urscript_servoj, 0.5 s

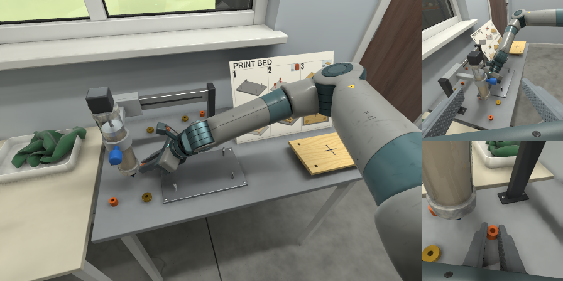R joints 87 26 -112 109 43 -25 -133, 610 90 33, 31 70 -65, 91 -41 0, 20. L joints 23 66 30 130 -55 82 -10, 402 311 391, 37 -82 -44, -91 -41 0, 110. Torso joints 604. Base. Head -14 44. Camera 134 -18 573, 70 -17 -70, -24 -97 0
servoj([1.5264, 0.4510, -1.9582, 1.8969, 0.7461, -0.4396, -2.3169]) # right
rq_move(216) # right
servoj([0.4015, 1.1548, 0.5164, 2.2613, -0.9527, 1.4392, -0.1735]) # left
rq_move(36) # left
set_torso([0.604])
set_base([0.000, 0.000, 0.0000])
set_head([-0.2429, 0.7666])

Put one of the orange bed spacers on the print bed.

servoj([1.6148, 0.5364, -1.9810, 1.9738, 0.7986, -0.4406, -2.3134]) # right
rq_move(255) # right
set_base([0.000, 0.000, 0.0002])
